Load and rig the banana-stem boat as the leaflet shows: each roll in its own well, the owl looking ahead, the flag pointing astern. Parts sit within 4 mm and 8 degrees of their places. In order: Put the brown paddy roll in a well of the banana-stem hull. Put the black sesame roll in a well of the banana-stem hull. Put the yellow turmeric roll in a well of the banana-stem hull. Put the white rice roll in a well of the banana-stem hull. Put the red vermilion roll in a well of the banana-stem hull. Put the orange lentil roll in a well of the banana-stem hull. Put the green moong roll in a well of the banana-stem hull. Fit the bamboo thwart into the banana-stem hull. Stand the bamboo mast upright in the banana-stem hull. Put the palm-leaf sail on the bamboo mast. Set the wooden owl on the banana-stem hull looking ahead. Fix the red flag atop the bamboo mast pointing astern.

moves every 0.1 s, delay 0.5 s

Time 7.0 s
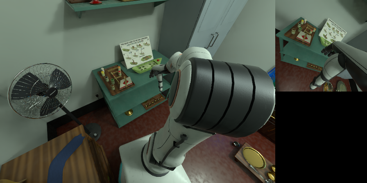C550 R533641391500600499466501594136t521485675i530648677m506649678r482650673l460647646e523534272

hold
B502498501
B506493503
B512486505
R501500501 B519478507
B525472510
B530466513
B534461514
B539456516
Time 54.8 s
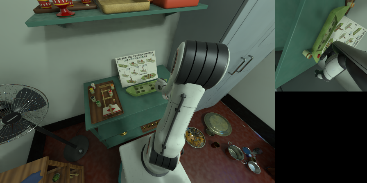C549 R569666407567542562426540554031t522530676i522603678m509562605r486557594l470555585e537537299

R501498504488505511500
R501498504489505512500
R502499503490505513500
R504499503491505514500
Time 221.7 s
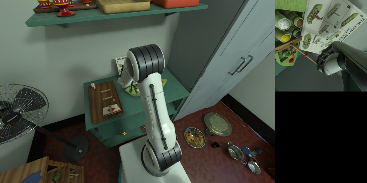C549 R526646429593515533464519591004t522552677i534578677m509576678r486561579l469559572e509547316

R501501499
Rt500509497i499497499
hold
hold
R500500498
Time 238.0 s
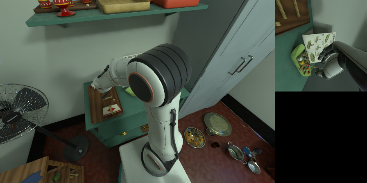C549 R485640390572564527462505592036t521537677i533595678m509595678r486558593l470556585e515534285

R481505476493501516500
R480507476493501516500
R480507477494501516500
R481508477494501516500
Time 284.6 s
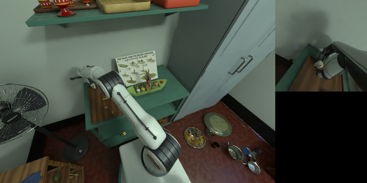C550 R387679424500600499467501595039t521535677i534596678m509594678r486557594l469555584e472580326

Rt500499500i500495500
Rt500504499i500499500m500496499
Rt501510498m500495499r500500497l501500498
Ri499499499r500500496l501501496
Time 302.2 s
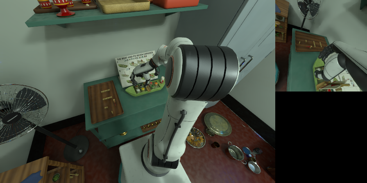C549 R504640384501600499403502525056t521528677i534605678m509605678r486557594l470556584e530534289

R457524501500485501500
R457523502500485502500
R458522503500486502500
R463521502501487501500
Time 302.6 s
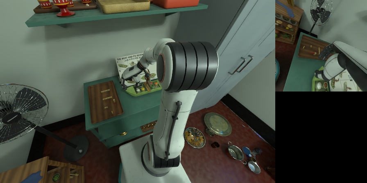C549 R488646383502600499400502505056t521528677i534605678m509605678r486557594l470556584e527535296

R468521501501487501500
R475523500501491502500
R479526499500496502500
R485525497500498501500
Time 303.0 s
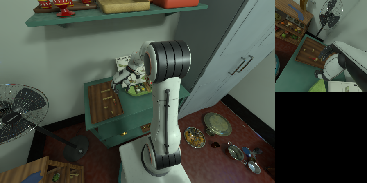C549 R468657384502600499402501481056t521528677i534605678m509605678r486557594l470556584e518543312

R490522496
R493518496501499501500
R496513497
R499507498
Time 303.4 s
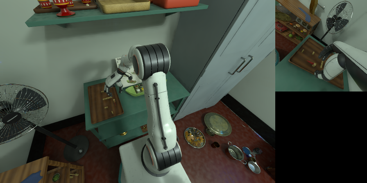C549 R455667385502600499406501465056t521528677i534605678m509605678r486557594l470556584e511549321

hold
hold
hold
hold
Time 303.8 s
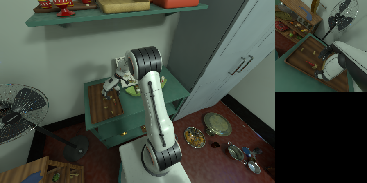C549 R450675384502600499407501463056t521528677i534605678m509605678r486557594l470556584e509552323

hold
R501500500
hold
R501499500
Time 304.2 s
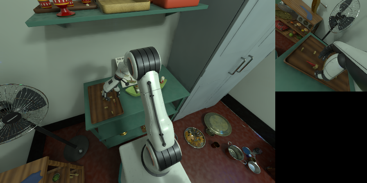C549 R450677384501600499407501463056t521528677i534605678m509605678r486557594l470556584e509553324

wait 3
R501502499t500507500i500493500m500493500
R501504499t500512500i500488500m500488500
R501506499t501505499i500497499m500497499r500500499
R501507499t500501499i500498499m500498499r500501500
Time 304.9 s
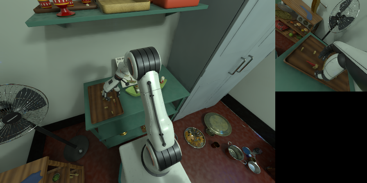C549 R450677384501600499407501463056t521528677i534605678m509605678r486557594l470556584e509553324

R501509499t500499500i500499500m500499500
R501510499t500504500i500496500m500496500r500500499
R500510499t501509499i500495500m500495499r500500496l500500496
R500509499t500503500i500498500m500498500r500499500l500500501
R500507500t500501500m500499500r500500501l500500501
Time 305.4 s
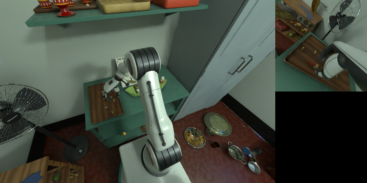C549 R450680384501600499407501463040t521536677i534597678m509598678r486557593l470556584e508554325

R501506500t500503499i500498499m500497499r500501499l500500499
R501505499t500499500i500501500m500500501r500500501l500500501
R500503499i500501501m500501501
R500501499i500501501
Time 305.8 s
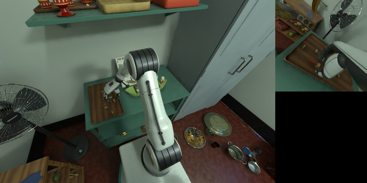C549 R450684383501600499407501463033t522539676i534594678m509594678r486557592l470556583e507555327

hold
hold
R502499500t500504501i500494500m500494500
hold
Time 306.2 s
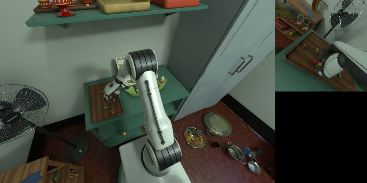C549 R450687384501600499407501463028t522542676i534592677m509592677r486557592l470556583e507557328

R502499499t500505500i500494500m500494500
Rt500506500i500494500m500494500
Rt500506500i500494500m500494500
Rt500505500i500494500m500494500
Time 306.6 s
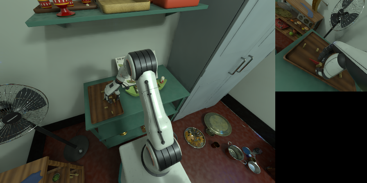C549 R450687384501600499407501463032t522540676i534593678m509593678r486557594l469556585e507557328

Rt499506500i500493500m500494500
Rt499501499i500493499m500498499
Rt500504498i499498498m500498498l501500499
Rt501508497i499498498m499496497r500501497l501500497
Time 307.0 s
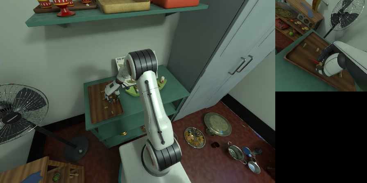C549 R450687383501600499407501463017t522547677i534584679m509584678r486557594l469556585e507557328

R501499500t502511497i499498499m499495498r500500496l501501496
Rt501507499m500496499r500500496
Rr500500496l501501496
Rr500500496
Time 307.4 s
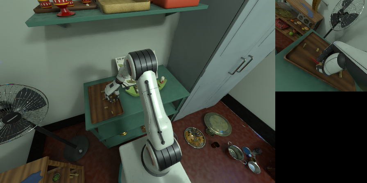C549 R450687383501600499407501463010t521549677i534578679m509581679r486557594l470556585e507557328

Rr500501496l500500497
Rt501507498r500501496l500500497
R501498499
R501492499r499501497l500501497
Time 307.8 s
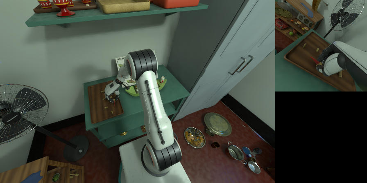C549 R450687384501600499407501463009t521550677i534579678m509581678r486557590l470556581e507557328

R502486500500501500500
R502479500500502500500
R503474500500503500500r500502499l500501499
R505468501500504500500
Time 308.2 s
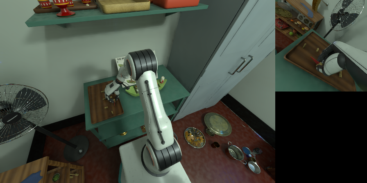C549 R450687384501600499407501463009t522550677i534579678m509581679r486558584l470557577e507557328

R509465503500505500500
R514468506500509500500t501507498m499495498r500501499
R518472509499513500500t501508497i499496498r499501498l500500499
R524474511499515499500t501509497m499494497
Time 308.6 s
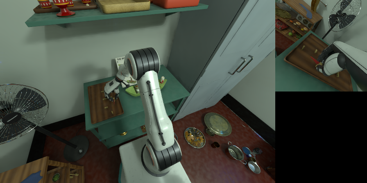C549 R451681384501600500406501465009t522551677i534579678m509581679r486558582l469558574e508554326

R528475512500516499500
R529474512500516499500r500501499
R529475512500516499500m500495498l501501499
R528475512500516499500
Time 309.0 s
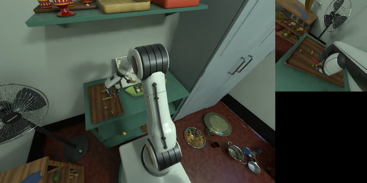C549 R455667386501600500403501476008t522551677i534579678m509581678r486560581l469559574e513548318

R528476512500515499500
R529476513501515499500
R530474514501516499500
R529474513500516499500
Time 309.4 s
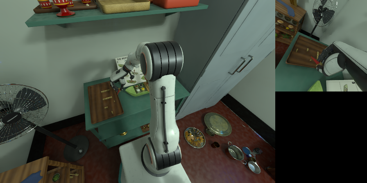C549 R466656391501600499400501500008t522551676i534579678m509580678r485561580l468559573e519542311

R527475513500515499500
R527476512501515499500
R528475512501515498500
R529474512500516498500
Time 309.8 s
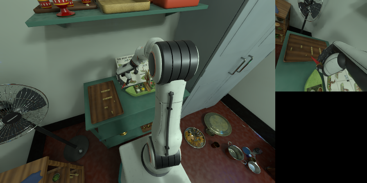C549 R480644398501600499404501527008t522551676i534579678m509580678r486561579l469560572e525538302

R529474513500516499500
R529476514500515499500
R530479515501515499500
R531484516501514499500
